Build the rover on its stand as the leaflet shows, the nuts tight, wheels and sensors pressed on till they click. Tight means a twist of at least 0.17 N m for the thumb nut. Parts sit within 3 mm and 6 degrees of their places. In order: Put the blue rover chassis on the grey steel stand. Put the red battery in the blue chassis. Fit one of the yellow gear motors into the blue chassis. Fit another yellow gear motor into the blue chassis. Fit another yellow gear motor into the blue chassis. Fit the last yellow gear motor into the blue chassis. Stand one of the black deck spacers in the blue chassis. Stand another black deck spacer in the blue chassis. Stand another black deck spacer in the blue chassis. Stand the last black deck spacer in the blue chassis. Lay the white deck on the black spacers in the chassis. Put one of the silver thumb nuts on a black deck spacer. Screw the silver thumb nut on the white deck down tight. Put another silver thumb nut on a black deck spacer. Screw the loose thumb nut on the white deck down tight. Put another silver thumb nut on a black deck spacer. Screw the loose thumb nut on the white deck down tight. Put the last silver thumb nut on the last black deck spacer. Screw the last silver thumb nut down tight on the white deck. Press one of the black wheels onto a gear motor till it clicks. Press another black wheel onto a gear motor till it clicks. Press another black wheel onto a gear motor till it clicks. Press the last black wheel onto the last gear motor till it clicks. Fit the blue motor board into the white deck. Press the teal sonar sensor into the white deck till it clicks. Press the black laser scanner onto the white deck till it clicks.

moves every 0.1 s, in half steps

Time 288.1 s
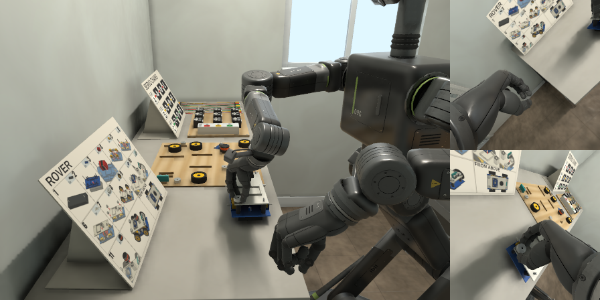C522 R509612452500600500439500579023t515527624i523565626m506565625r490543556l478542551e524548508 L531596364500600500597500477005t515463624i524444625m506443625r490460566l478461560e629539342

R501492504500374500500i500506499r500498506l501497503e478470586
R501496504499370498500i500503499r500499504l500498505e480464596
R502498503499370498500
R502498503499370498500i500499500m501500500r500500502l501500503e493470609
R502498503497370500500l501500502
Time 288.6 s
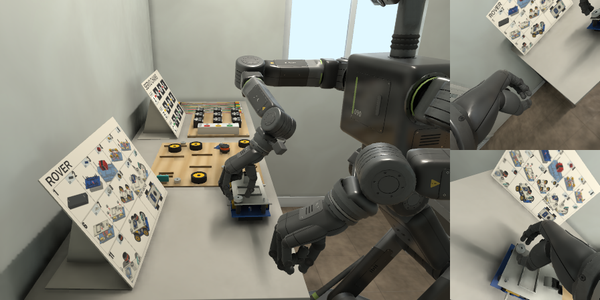C522 R509611452501600501402501480031t515524624i524570625m506570625r490541561l478539557e520540532 L530596364500600500597500477005t515463624i524444625m506443625r490460566l478461560e629540342

R501498504497374500500r500500502e507476598
R498498504497392500500r500500502l500500502
R497496502497412500500r500500502e508468540
R500500503499424498500r500500502
R498496501499430498500
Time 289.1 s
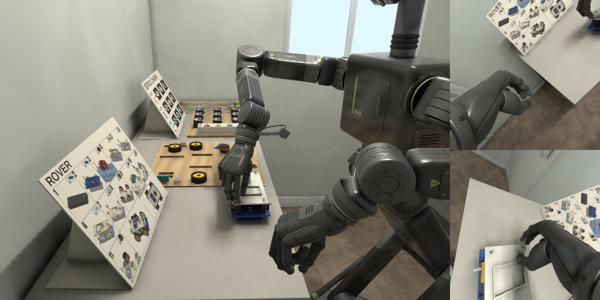C522 R510612453500600501454501411031t515524624i524569625m507570625r490541565l479539559e521533547 L531596364500600500597500477005t515463624i524444625m506443625r490460566l478461560e630540342

R496494501497438500500r500499501
R496496501498442501500e498522504
R497500502498444501500r500499501e497562512
R500500503500440500500e497590510
R500498503499428498500e502604499
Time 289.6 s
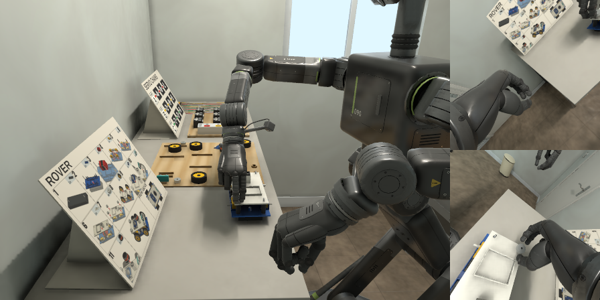C522 R509611452500600501503501400031t515524624i524569625m507570625r490540566l479539559e521541549 L530595364500600500597500477005t515463624i524444625m506443625r490460566l478461560e630539342

R501500504499416498500
R501498502500404500500
R500498500500390503500
R502498499500376500500
R500498500500370500500
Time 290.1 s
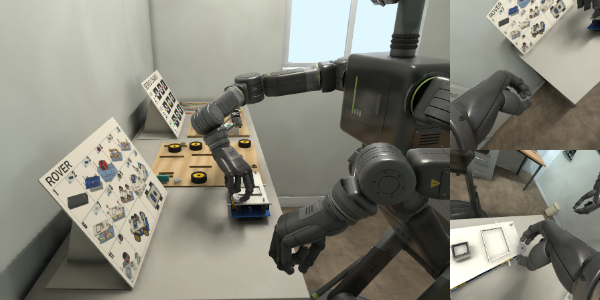C522 R508611453500600500578500437031t515524624i524569625m507570625r490540566l479539559e521555534 L530596364500600500597500477005t515463624i524444625m506443625r490460566l478461560e630540342

R502498499500368500500e515488352
R501502502501368502500
R501504502501376502500t500503500i500497500m500496500
R500506503502400503500t500504500i500496500m500495500
R500504503502428503500m500495500e521486436
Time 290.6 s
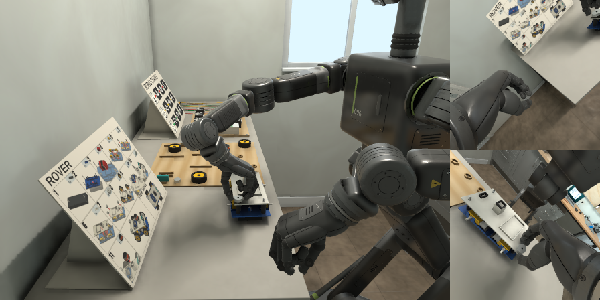C522 R509612452502600499596499529027t515525624i524568625m507567625r490540566l479539559e526553504 L530596364500600500597500477005t515463624i524444625m506443625r490460566l478461560e630539342

R498502504502462503500t500503500i500496500m500495500
Rt500503500i500496500m500495500
Ri500496500m500495500
R500498503501506502500t500499500i500496500m500500499
R500498503501530502500t501503500i500499500m499498499
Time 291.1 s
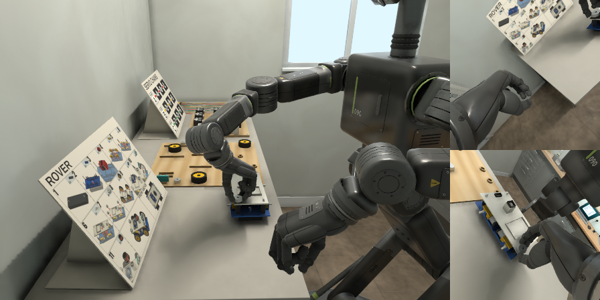C522 R509613452501600500587499550019t515528624i524562625m507562626r490540566l479539559e527552500 L530596364500600500597500477005t515463624i524444625m506443625r490460566l478461560e629539342

R500500503500558503500t501509498i499498499m499495498r500501498l500501498
R501500504498592501500t501512497i499497498m499493498r500500497l501500497
R501500504498616501500t501510498i499496499r500500497l501501497e470514609
R501498504500630500500t502510497i499495498r500500497l501501498
R502498506500632500500t502511496m500493497r500500497l501500498e482508640
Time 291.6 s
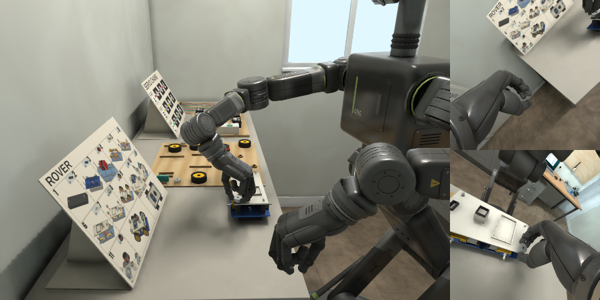C522 R508613452499600501597501474016t514531624i524563625m506562625r490540563l479540556e522555520 L530596364500600500597500477005t515463624i524444625m506443625r490460566l478461560e629539342

R502500506497632500500t502511497i499494498r500500497l500500498
R502498506497626500500r500500497l500500498e500492628
R502498503497610500500l500500498e503472596
R504498505497596500500r500501497l500501498
R504498505498586501500e503450550
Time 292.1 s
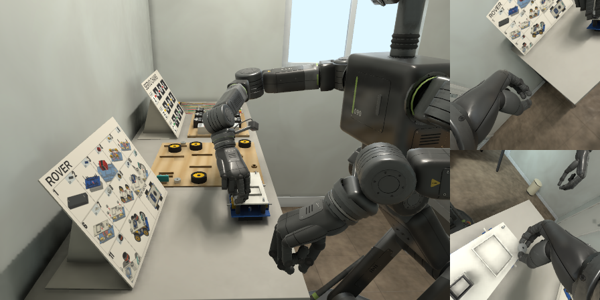C522 R508613452500600501538501407016t514531624i524562625m506562625r490540559l479540553e521551547 L531596364500600500597500477005t515463624i524444625m506443625r490460566l478461560e630539342

R504498505498578501500
R502498503500570500500r499501499l500501499e499438508
R504498505500566500500
R505500504500566500500
R505500504500570500500r500501499
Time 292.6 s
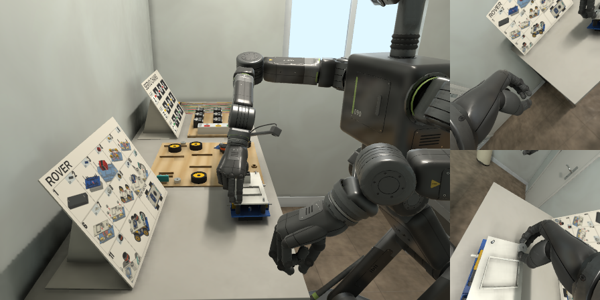C522 R509613452500600501470501405016t514531624i524563625m506562625r490542557l478542551e521540550 L530596364500600500597500477005t515463624i524444625m506443625r490460566l478461560e630540342

R505500504500576500500
R502498503500582503500
R502498503500598503500e493526448
R504500502501616502500
R503500500501628502500
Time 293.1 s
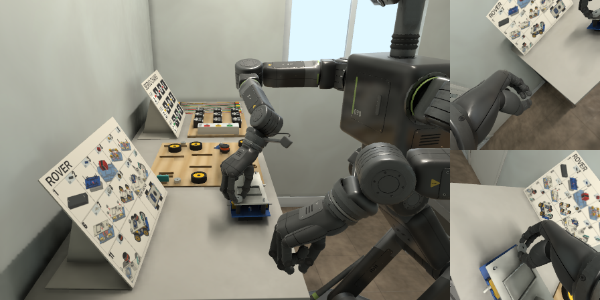C522 R509613452501600500417500444016t515531624i524563625m506562625r490542556l478542551e520546541 L530596364500600500597500477005t515463624i524444625m506443625r490460566l478461560e630540342

R503498500501630502500e502534385
R501498502501630502500
R501500502503630500500e517514381
R502500503502632499500e519482384
R503498500503628500500e523484399
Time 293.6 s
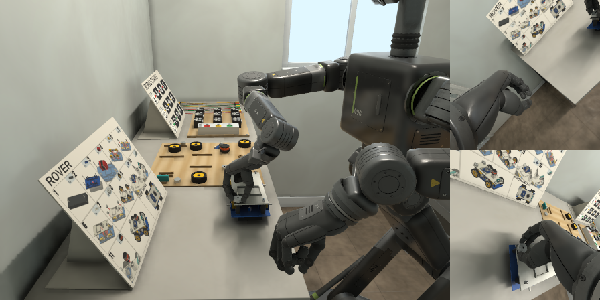C522 R509613452500600499419501559016t515531624i524562625m506561625r490542556l478542551e522550515 L530596364500600500597500477005t515463624i524444625m506443625r490460566l478461560e629539342

R503498500503608500500
R502498503502582499500e519514453
R502498503500546500500
Rt501509497i499495499m500495498
R502498503t501507498i499496499
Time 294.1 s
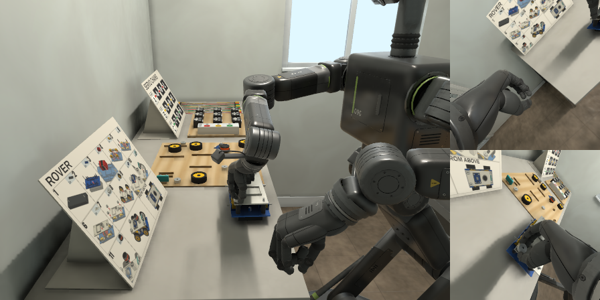C522 R509613452500600500468500595016t515531624i524562625m506561625r490542556l478542551e526552504 L530596364500600500597500477005t515463624i524444625m506443625r490460566l478461560e629539342

Rm500496499
hold
Rt501504499i500498499m500498499
R501496502t500501500i500499500m500499500
Rt500499500i500501500m500501500
Rt500499500i500502500m500502500
R501494502500490500500t500498500i500502500m500502499
R501492502500466500500t500497500i500503500m500503500e493480510
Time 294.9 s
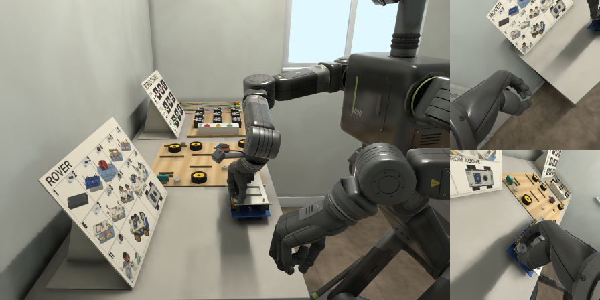C522 R509613452500600500465500594021t514528624i524564625m506564625r490542556l478542551e526551504 L530596364500600500597500477005t515463624i524444625m506443625r490460566l478461560e629539342

R502492503500434500500t500496500i500504500m500506500r500498502l500499501e486476531
R502492506500402500500t501497500i500504500r500498506l500499503e480480556
R502490506500382500500l500499503
R501494504498372501500l501499506
R502496503499370498500i500501500r500500502e483462599
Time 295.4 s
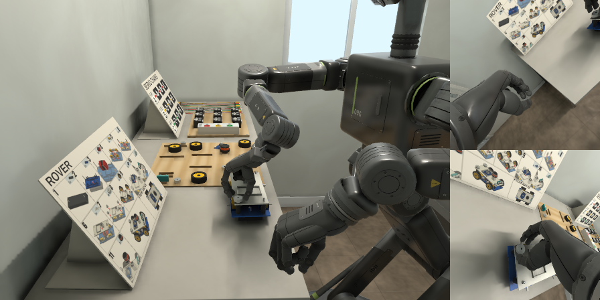C522 R509611452500600500407500538030t515524624i524569625m506570625r490540562l478540555e521545519 L530596364500600500597500477005t515463624i524444625m506443625r490460566l478461560e629540342

R502498503499370498500r500500502l501499504
R502498503500372500500r500500502e496468606
R501498504500372500500r500500502
R500496503499380498500r500500502e508472589
R500496503497400500500
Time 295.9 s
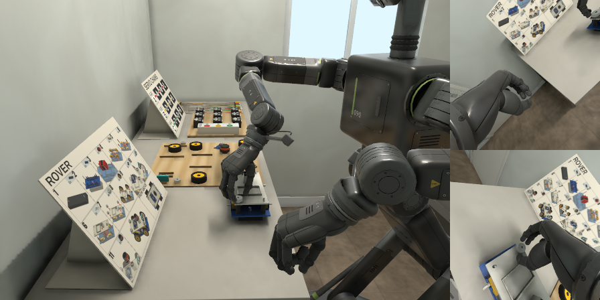C522 R509611453500600502418501442030t515524624i524570625m506570625r490540565l479539559e520537544 L531596364500600500597500477005t515463624i524444625m506443625r490460566l478461560e630540342

R498498501497418500500e508468530 Le500496500
R498502501499426498500
R496496501499432498500
R496496501499440498500
R497496502497444500500e497540510
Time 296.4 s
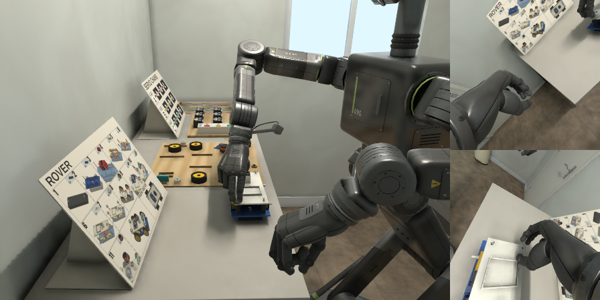C522 R509611453500600501478501402030t515524624i524570625m506570625r490540566l479539559e522531547 L531596364500600500597500477005t515463624i524444625m506443625r490460566l478461560e630539342

R500498503497444500500e497576520
R500500503500438500500e499600511
R498496501500426500500e501600489
R501502502500412500500
R500498503500398500500
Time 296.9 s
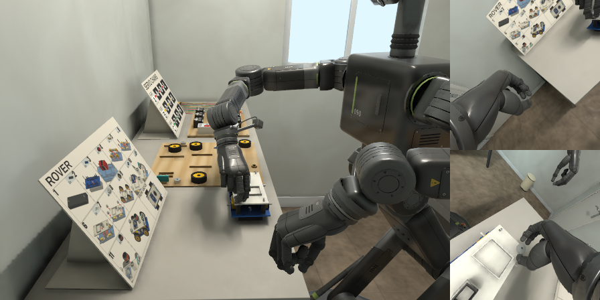C522 R509611453500600500535500406030t515524624i524570625m506570625r490540566l479539559e521552547 L530596364500600500597500477005t515463624i524444625m506443625r490460566l478461560e630540342

R500498500500384500500
R500498500500376500500
R503498500500370500500e508492363
R501500502501368502500
R501502502501368502500
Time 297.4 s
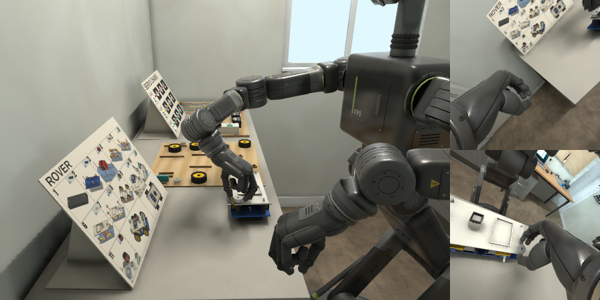C522 R509611452501600499599499484030t515524624i524570625m506570625r490540566l479539559e522554518 L530596364500600500597500477005t515463624i524444625m506443625r490460566l478461560e630540342

R501506502501382502500t500504500i500496500m500495500
R501506502502406503500e528484415
R498504504502440503500i500496500m500495500
R498500504502470503500t500503500i500496500m500495500
Rt500503500i500496500m500495500
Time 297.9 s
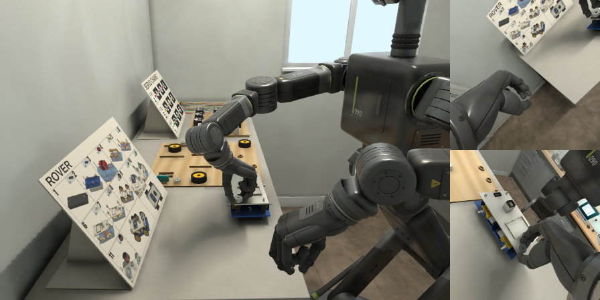C522 R509613452501600500587499550022t515528624i524565625m506564625r490540566l479539559e527552500 L531596364500600500597500477005t515463624i524444625m506443625r490460566l478461560e629539342

Rt500503500i500496500m500495500
R500498503501514502500t500498500i500498500m500500499
R500500503500538500500t501510498i499496499m500495498r500500499
R501500504498568501500t502521493i498492497m500490495r500500497l500500498
R501500504498598501500t502524492i498490496m500488495e472512585
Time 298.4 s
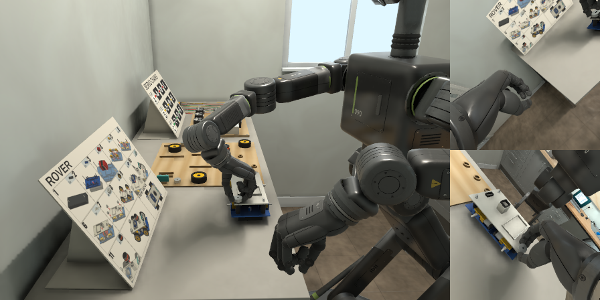C522 R508613452500600500595500530016t515530624i524562625m506561625r490540565l479539559e526553504 L531596364500600500597500477005t515463624i524444625m506443625r490460566l478461560e629539342

R501500504500618500500t502519494i499491497m500490496r500500497l501500497
R501498504500626500500t503521492i499490497m499489495r500500497
R501498504498628501500t504524491i498489496m499487494l501501498e485508641
R502498506498628501500t505525490m499486494r500500497l500500498
R504498505497622500500l500500498
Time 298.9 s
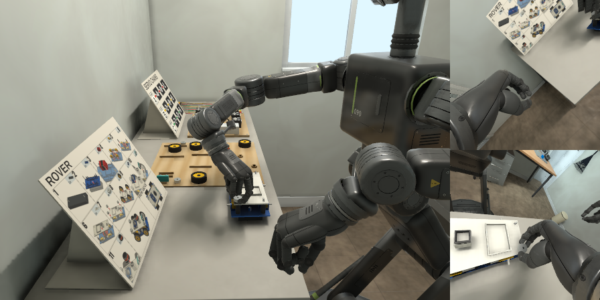C522 R508613452499600501573501432014t514532623i524562625m506561625r490540560l479540555e521556535 L530596364500600500597500477005t515463624i524444625m506443625r490460566l478461560e630540342

R502498503497610500500i498488496r500501497l500500498e504472593
R502498503497598500500
R502498503498586501500t504524491r500501498l500501498e503444546
R504498502498574501500e501438524
R504498505500568500500
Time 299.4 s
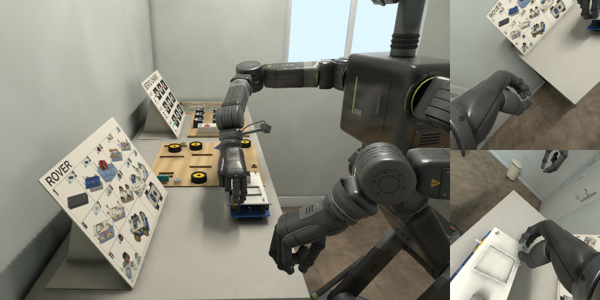C522 R508613452500600500507500400014t514532623i525562625m505561625r490541557l479540552e522546550 L530596364500600500597500477005t515463624i524444625m506443625r490460566l478461560e630539342

R504498505500564500500r499501499l500501499e499452498
R505500504500566500500
R505500504501568502500
R504498502501570502500t506523491r500502499
R502498503501578502500
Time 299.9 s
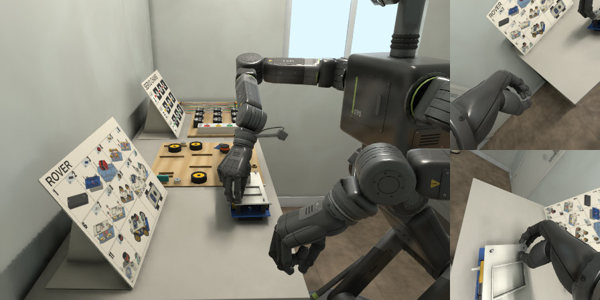C522 R509613452501600500447500415014t513532623i525561625m505562626r490542556l478541551e521542549 L530596364500600500597500477005t515463624i524444625m506443625r490460566l478461560e630540342

R502498503501600502500e493528448
R501498502501618502500
R501498502501626502500e495528395
R501498502501620502500
R502498503501598502500
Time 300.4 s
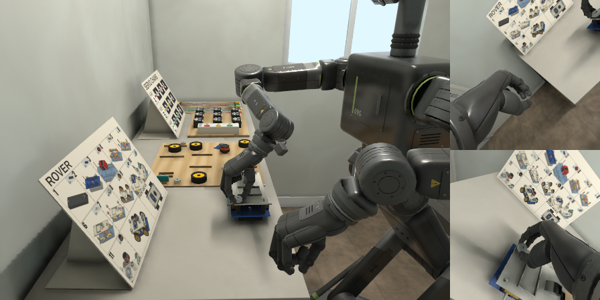C522 R509613452501600499400501494013t511533623i525561625m505561625r490543555l478541551e520549532 L531596364500600500597500477005t515463624i524444625m506443625r490460566l478461560e629539342

R504498502503568500500t510523491i496487495e506514435
R502498503503536500500
Rt512523491
hold
hold
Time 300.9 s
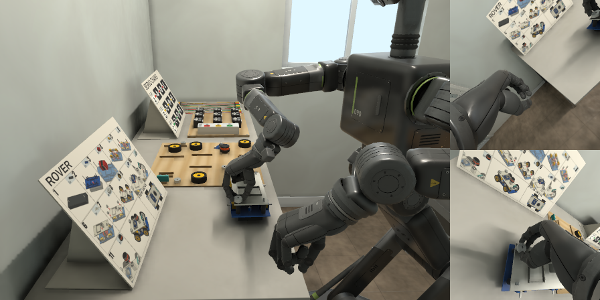C522 R509613453500600500403500525012t511533623i524562625m505557624r490543555l478541551e521551524 L530596364500600500597500477005t515463624i524444625m506443625r490460566l478461560e629540342

R502496499t510520492i497487495m500493496
Rt504509498i499494498m500498499
R502494499t500499500i500499500m500501500
Rt500499500i500501500m500501500
Rt500498500i500501500m500501500
